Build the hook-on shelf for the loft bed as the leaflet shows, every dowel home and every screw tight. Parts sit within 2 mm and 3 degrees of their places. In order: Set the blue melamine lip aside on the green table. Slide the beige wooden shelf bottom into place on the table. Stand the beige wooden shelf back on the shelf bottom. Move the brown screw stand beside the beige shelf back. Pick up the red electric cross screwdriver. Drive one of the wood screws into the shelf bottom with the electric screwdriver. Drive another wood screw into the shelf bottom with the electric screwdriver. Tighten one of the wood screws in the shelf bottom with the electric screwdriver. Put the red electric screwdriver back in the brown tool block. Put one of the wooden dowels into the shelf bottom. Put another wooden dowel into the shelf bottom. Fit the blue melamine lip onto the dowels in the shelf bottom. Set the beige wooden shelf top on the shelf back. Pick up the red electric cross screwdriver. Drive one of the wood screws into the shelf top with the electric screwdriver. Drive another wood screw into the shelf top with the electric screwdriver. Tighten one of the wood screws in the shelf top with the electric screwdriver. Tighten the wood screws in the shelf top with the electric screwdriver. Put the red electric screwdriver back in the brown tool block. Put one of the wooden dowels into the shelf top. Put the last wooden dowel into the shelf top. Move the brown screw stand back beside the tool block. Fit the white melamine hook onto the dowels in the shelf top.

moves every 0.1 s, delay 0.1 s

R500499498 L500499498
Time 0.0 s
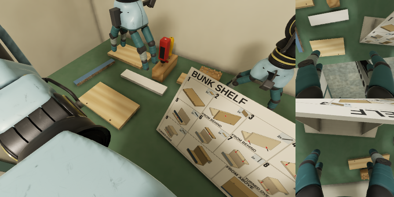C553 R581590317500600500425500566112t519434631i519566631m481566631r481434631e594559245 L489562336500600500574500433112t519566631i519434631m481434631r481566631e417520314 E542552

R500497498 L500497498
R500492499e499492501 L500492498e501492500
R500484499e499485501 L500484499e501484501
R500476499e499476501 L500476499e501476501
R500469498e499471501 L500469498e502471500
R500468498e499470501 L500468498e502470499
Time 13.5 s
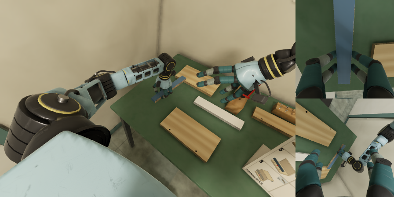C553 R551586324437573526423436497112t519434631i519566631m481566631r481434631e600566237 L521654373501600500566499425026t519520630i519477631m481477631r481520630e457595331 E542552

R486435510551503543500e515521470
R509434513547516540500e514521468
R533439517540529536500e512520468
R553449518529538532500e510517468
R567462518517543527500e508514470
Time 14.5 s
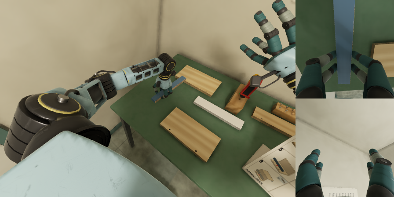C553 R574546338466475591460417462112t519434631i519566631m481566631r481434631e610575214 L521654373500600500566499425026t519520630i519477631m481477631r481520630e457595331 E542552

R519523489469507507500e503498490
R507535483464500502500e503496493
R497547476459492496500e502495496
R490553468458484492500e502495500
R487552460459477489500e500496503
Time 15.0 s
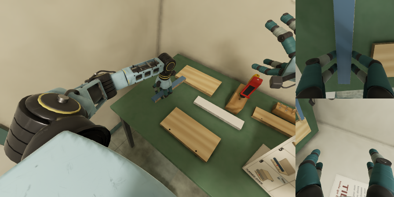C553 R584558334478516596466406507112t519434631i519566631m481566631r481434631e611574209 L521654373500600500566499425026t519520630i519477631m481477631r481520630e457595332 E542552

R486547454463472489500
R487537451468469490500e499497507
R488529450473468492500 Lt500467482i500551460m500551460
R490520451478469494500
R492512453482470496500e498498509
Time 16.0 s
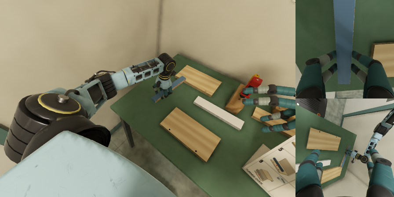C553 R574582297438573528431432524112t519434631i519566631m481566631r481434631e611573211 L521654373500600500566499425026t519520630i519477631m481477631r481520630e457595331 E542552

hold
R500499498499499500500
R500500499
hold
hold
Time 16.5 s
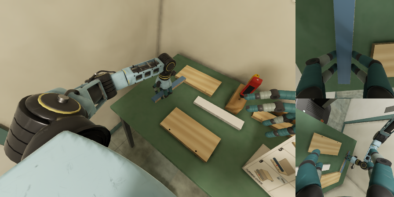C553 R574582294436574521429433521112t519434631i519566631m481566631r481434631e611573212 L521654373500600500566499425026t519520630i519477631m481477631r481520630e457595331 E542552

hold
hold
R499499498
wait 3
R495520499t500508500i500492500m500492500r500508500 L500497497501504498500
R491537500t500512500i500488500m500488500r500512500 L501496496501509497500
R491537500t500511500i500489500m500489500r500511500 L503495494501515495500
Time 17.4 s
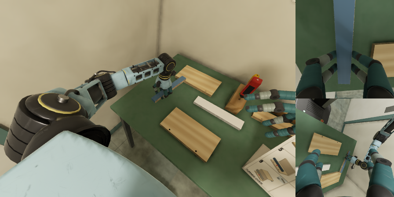C553 R574583293436574521429433521112t519436631i519564631m481564631r481436631e611573212 L521654373501600500565499424026t519520630i519477631m481477631r481520630e457595331 E542552

R494522499t500511500i500489500m500489500r500511500 L504494493501519494500
Rt500511500i500489500m500489500r500511500 L504493492501522492500
Rt500511500i500489500m500489500r500511500 L504493493501523492500t500467483i500551459
Rt500511500i500489500m500489500r500511500 L505493492501523492500
R500499499t500511500i500489500m500489500r500511500 L504493492501523492500
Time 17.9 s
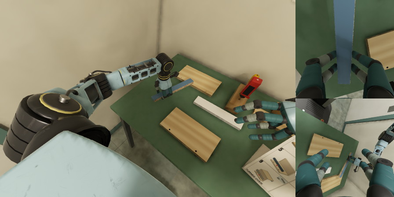C553 R572593294436574521429433521075t519455631i519547632m481547632r481453631e610578210 L523652371510600500543496410026t519520630i519477631m481477631r481520630e452594331 E542552

Rt500511500i500489500m500489500r500511500 L504493491501523492500
Rt500510500i500489500m500489500r500511500 L505492492501523492500
Rt500505500i500495500m500495500r500505500 L505493491501523492500
Rt500503500i500495500m500495500r500505500 L505492490501523492500
Rt500504499i500495499m500495499r500505499 L506491490502523492500
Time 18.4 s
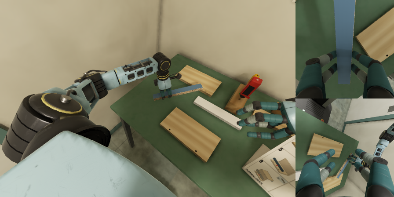C553 R572593294436574521429433521045t519470632i519532632m481532632r481468632e610578210 L525650368520598496510494401026t519520630i519477630m481478631r481520630e448594331 E542552

Rt500510498i500486497m500486497r500514497 L506490489502523492500
Rt500500499i500498500m500498500r500502500 L508489488503523491500
Rt500497500 L509488487503523491500
Rt500495501 L510486485504522490500
L510485484505522490500
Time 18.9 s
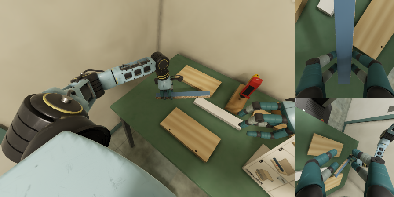C553 R572593294436574521429433521035t519474630i519526631m481526631r481474631e610578210 L528646364529595491476499403026t519520630i519478630m481478631r481520630e445593331 E542552

Ri500501500m500501500r500499500 L511484482506522490500
L512484481506522490500
L514484480506521490500e498497502
L514484480506521490500
L514482479507521490500
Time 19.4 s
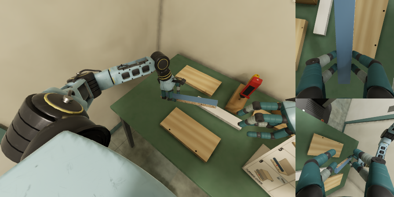C553 R572593294436574521429433521040t519472631i519528631m481528631r481472631e610578210 L534639356540591488445513418026t519520630i519478630m481478631r481520630e442592331 E542552

L514481478508521490500
L515480477508521489500
L515480477508520489500
L516479476508520489500
L516479476509520489500
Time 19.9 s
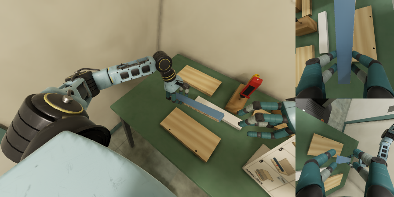C553 R572593294436574521429433521040t519472631i519528631m481528631r481472631e610577210 L540632348548586485428530438026t519520630i519478630m481478631r481520630e442592331 E542552

L517478475510520489500
L517478474510519489500
L518477473510519489500
L519477472510519488500
L520476470511519488500
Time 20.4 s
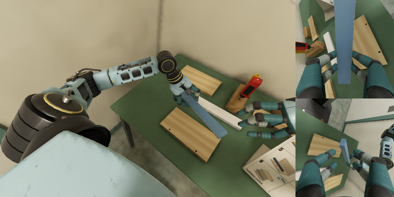C553 R572593294436574521429433521040t519472631i519528631m481528631r481472631e610577210 L548623338556581482420548465026t519520630i519478630m481478631r481520630e443592331 E542552

L520476469512518488500
L521475468512517488500
L522474468512517488500
L522473468512517488500t500467484i500550459m500550459
L522473468513517488500
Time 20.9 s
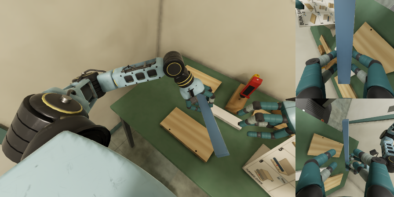C553 R572593294436574521429433521040t519472631i519528631m481528631r481472631e610577210 L557613325565574480424565496026t519520630i519478630m481478630r481520630e448593331 E542552

L519476472511514489500
L515480477509511491500
L509487485505507494500
hold
hold
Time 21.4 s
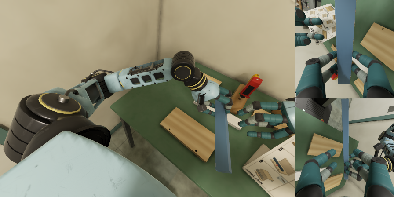C553 R572593294436574521429433521040t519472631i519528631m481528631r481472631e610577210 L565604315570567478436574521026t519521630i519478630m481478630r481521630e454594332 E542552

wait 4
L499500500
hold
hold
hold
R495503500
R490507501500500499500
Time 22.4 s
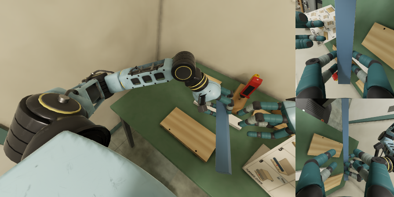C553 R572593294436574521429433521040t519472631i519528631m481528631r481472631e610577210 L565604314571567477437574522026t519521630i519478630m481478630r481521630e454594332 E542552

R484512502
R481515503501499499500
R480517504501499499500
R482517504
R486513503
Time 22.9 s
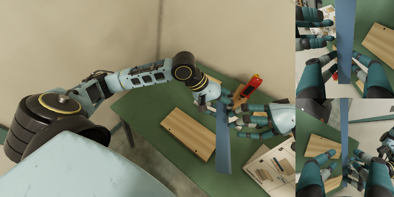C553 R566598295437575521428434520040t519472631i519528631m481528631r481472631e609580211 L565604314571567477437574522026t519521630i519478630m481478630r481521630e454594332 E542552

R489510502
hold
hold
hold
hold
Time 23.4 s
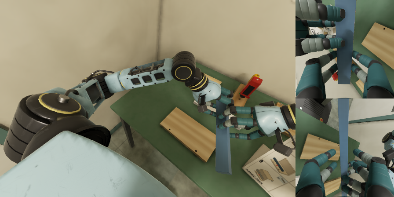C553 R562602297437575521428434520040t519472631i519528631m481528631r481472631e608582212 L565604314571567477437574522026t519521630i519478630m481478630r481521630e454594332 E542552

Rt500505500i500495500m500495500r500505500 L499500499
hold
Rt500505500i500494500m500495500r500505500
Rt500505500i500494500m500495500r500505500 L499499499
Rt500505500i500494500m500495500r500505500
Rt500505500i500494500m500495500r500505500
Rt500505500i500494500m500495500r500505500
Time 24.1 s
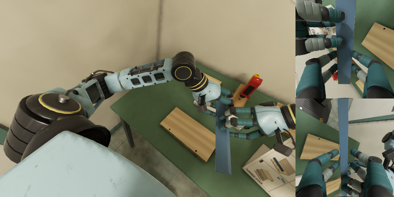C553 R562602296437575521428434520024t519480631i519520631m481521631r481479631e608582212 L565604314571567477437574522026t519521630i519478630m481478630r481521630e454594332 E542552

Rt500505500i500494500m500495500r500505500
Rt500505500i500494500m500495500r500505500
Rt500499500i500499500m500495500r500501500
Rt500502499i500497499m500498499r500503499
Rt500516493i500476488m500478489r500524489
Rt500530483i500459471m500461473r500541472
Rt500536475i500451455m500453458r500549456
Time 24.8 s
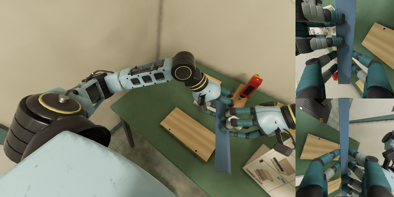C553 R562602296437575521428434520013t519485631i519514631m481514631r481484631e608582212 L565604314571567477437574522026t519521630i519478630m481478630r481521630e454594332 E542552

Rt500535476i500452456r500548457
Rr500547458 L499500499500500501500i500549460m500549460r500452462
Rt500534477
hold
Lt500474489i500541474m500542474r500460475
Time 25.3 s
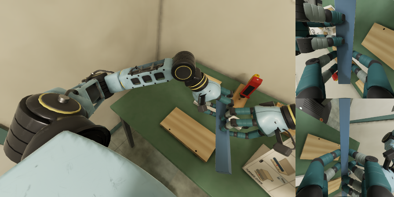C553 R562602297437575521428434520010t519486630i519513631m481513631r481486631e608582212 L565604314571567477437574521026t519521630i519478630m481478630r481521630e455594332 E542552

Lt500491497i500516494m500516494r500484494
Lt500501500i500499500m500499500r500501500
Lt500503500i500497500m500497500r500503500
Lt500505500i500496500m500495500r500504500
Lt500515500i500486500m500486500r500514500
Li500485500m500486500
Lt500509500i500491500m500491500
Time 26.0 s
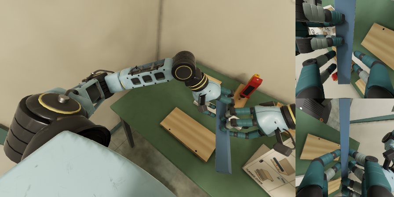C553 R562602297437575521428434520010t519486630i519513631m481513631r481486631e608582212 L565604314570567477436574522047t519532631i519469630m481468630r481530631e455594332 E542552

Lt500502500r500504500
Li500500501m500500501
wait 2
L498498499
L494494500
L488489502
L480482505
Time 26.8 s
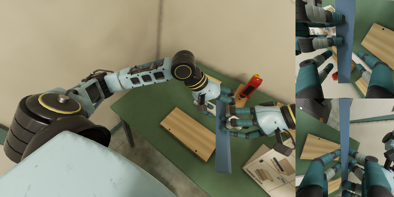C553 R562602297437575521428434520010t519486630i519513631m481513631r481486631e608582212 L564603315570567477436574522058t519537631i519463631m481463631r481537631e454594332 E542552

L475477507
L475477507
L479481506
L487488504
hold
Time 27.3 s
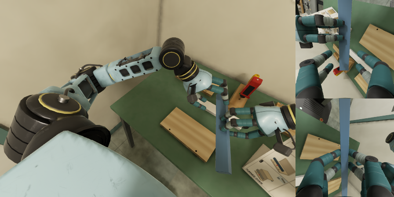C553 R562602297437575521428434520010t519486630i519513631m481513631r481486631e608582212 L555595318570567477436574522058t519537631i519463631m481463631r481537631e447590334 E542552

hold
L499499499
hold
Rt500533478i500452455m500454457
hold
R500500498500500499500 Lt500501501i500499500m500499500r500501501
R505504493501498497500 L500502499499497503500
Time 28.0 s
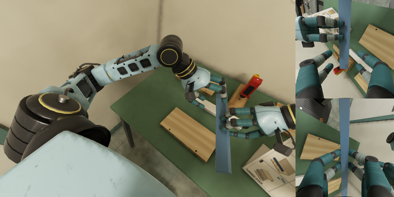C553 R562602297437575521428434520010t519486630i519513631m481513630r481486631e608582212 L554594318570567477436574522058t519537631i519463631m481463631r481537631e446589334 E542552

R511510485503494494500 L500505499497494506500t500502500i500498500m500497500r500503500
R518519476505490490500 L500508499495491511500m500498500
R524525468506487487500 L501510499494488514500t500503500i500497500m500497500r500504500
R527529463507485485500 L501511499494486516500i500497500
R528530459506483485500 L502513499493485517500t500504500i500495500m500495500r500504500
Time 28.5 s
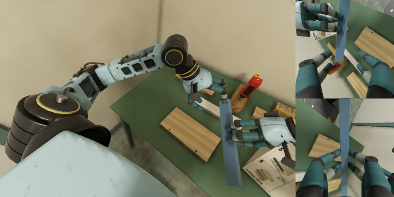C553 R569609289444581519419442508010t519486630i519513631m481513630r481486631e609582206 L554597318564574480426566510063t519540631i519460631m481460631r481540631e449588335 E542552

R528530458505483485500 L501515499493485517500m500496500
R527530458505482485500 L501518500493485517500t500506500i500494500m500494500r500506500
R527531460504482485500e502491465 L500522501494485516500
R528531462504482485500 L500527501495484516500t500506500i500494500m500494500r500506500
R529531462503482485500 L499531501496483516500t500506500i500494500m500494500r500506500
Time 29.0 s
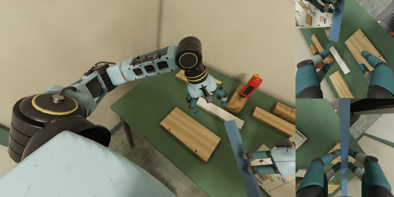C553 R582624270460591513409463479010t519486630i519513631m481513630r481486631e610580187 L554606319546587485412544484078t519547631i519453631m481453631r481547631e459588335 E542552

R529531461502482486500 L499534502497483516500t500506500i500493500m500493500r500506500
R528532461501481486500 L499538502498482516500t500507500i500492500m500492500r500508500
R528531463501481486500 L499540501498482516500t500506500i500493500m500493500r500507500
R527531464501481486500 L499544502499482515500t500509500i500490500m500490500r500510500
R527532463500481486500 L500547502500482515500i500493500m500493500r500507500
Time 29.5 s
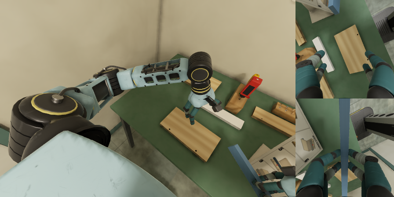C553 R594636256475596508412481457010t519486630i519513631m481513630r481486631e609577177 L554620320530595490411524462097t519557632i519444632m481444632r481556632e465591334 E542552

R528531463499481487500 L500550502501482514500t500507500i500492500m500492500r500508500
R528530462498480487500 L501552502501482514500t500505500
R528529462498480487500 L500555502502481514500
R526529463498481488500 L499556502503482513500
R520531470498485490500 L499551501503484511500e518510487
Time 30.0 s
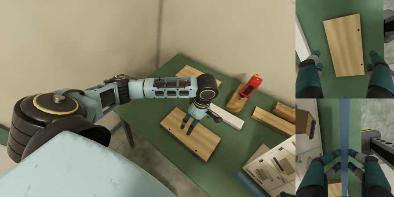C553 R606649240492600502426495433010t519486630i519513631m481513630r481486631e606573167 L554642321510599496421505439112t519566631i519434631m481434631r481566631e472596329 E542552

R514532478498489492500 L499542501503487509500
R507529487 L499527501
R502522494
R499513498500499499500t500533479i500452454 L498504500501499500500
hold
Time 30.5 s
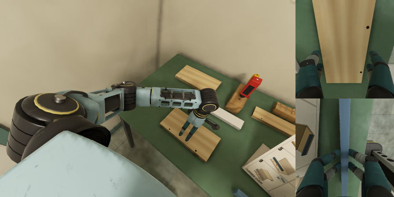C553 R612662233500600499435499424010t519487630i519513631m481513630r481486631e605573164 L554656322500600499430500429112t519566632i519434631m481434632r481566631e477599325 E542552

hold
R499499500
hold
hold
L499499500
hold
R498498501 L499499501
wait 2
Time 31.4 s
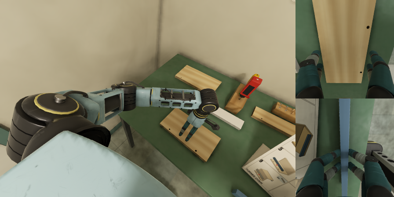C553 R612663233500600499435500424010t519486630i519513631m481513630r481486631e605574165 L554656322500600500430500428112t519566632i519434631m481434632r481566631e477600325 E542552

L499499500
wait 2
R499500500
R499502500
R500504500
R500506499
R500505499
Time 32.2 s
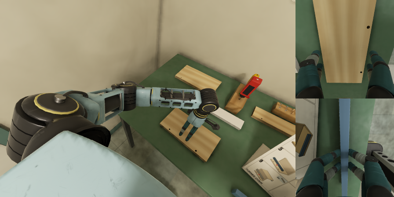C553 R612663233500600499435500424010t519486630i519513631m481513630r481486631e605575165 L554656322500600500430500429112t519566632i519434631m481434632r481566631e477599325 E542552

R499504499
R499502500
hold
Rt500532480
hold
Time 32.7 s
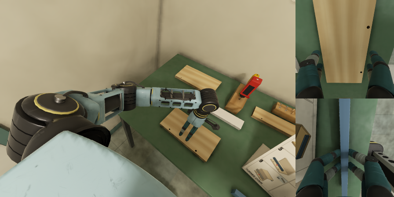C553 R612665233500600500435500424010t519486630i519513631m481513630r481486631e605575166 L554656322500600500430500429112t519566632i519434631m481434632r481566631e477599325 E542552

hold
Rt500518492i500470482m500471483r500529484
Rt500501500i500501500m500501500r500501500
Rt500498500i500502500m500502500r500498500
Rt500496500i500504500m500504500r500496500
Rt500489500i500511500m500510500r500490500
Rt500485500i500514499m500514499r500487499
Rt500491501i500510500m500510500r500491500
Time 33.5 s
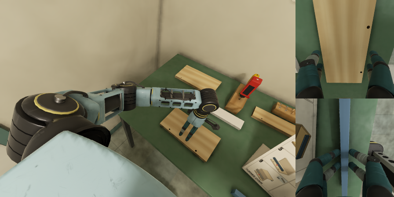C553 R612665233500600499435500424022t519481630i519519631m481518631r481481631e605575166 L554656322500600500430500429112t519566632i519434631m481434632r481566631e477599325 E542552

hold
Ri500501500
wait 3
Lt500501499i500498499m500498499r500502499
Lt500509495i500491495m500491495r500509495
Lt500519489i500481489m500481489r500519489
Lt500524484i500476484m500476484r500524484
